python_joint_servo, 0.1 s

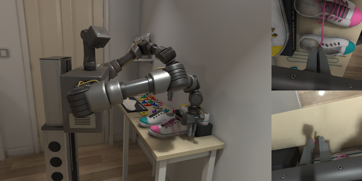R joints 107 -1 -119 67 -69 27 51, 607 -59 50, 0 0 -100, -95 -30 0, 12. L joints 128 14 -117 97 -69 35 90, 524 129 191, 0 -1 -100, -99 -17 0, 3. Torso joints 609. Base. Camera 228 -906 507, 7 97 -25, 100 -6 4
right.servo_j([1.861, -0.023, -2.077, 1.164, -1.209, 0.466, 0.890])
right.gripper.move(0.012)
left.servo_j([2.230, 0.244, -2.035, 1.685, -1.208, 0.605, 1.571])
left.gripper.move(0.003)
torso.move(0.609)
base.move(0.000, 0.000, 0.000)

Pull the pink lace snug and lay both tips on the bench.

right.servo_j([1.800, -0.073, -2.065, 1.070, -1.227, 0.444, 1.028])
left.servo_j([2.229, 0.245, -2.037, 1.683, -1.207, 0.605, 1.568])
left.gripper.move(0.006)
